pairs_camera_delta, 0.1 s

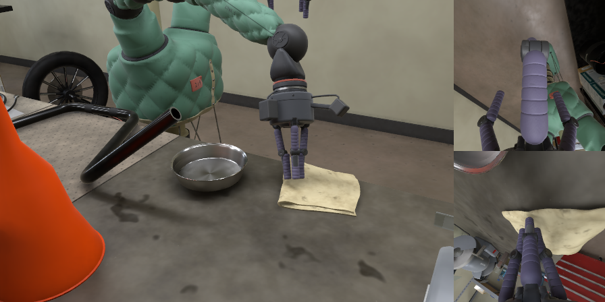R 126 41 756, 4 100 -6, 2 6 100, 15. L 180 -372 1114, 5 88 47, -54 42 -73, 102. Camera 1323, -5 -88 -46

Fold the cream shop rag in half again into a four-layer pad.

R: position x=+1 y=-24 z=-1 rotation rx=-2.7 ry=-7.4 rz=-1.0 grip=+2 | L: position x=-1 y=-1 z=+0 rotation rx=-0.1 ry=+0.0 rz=+0.0
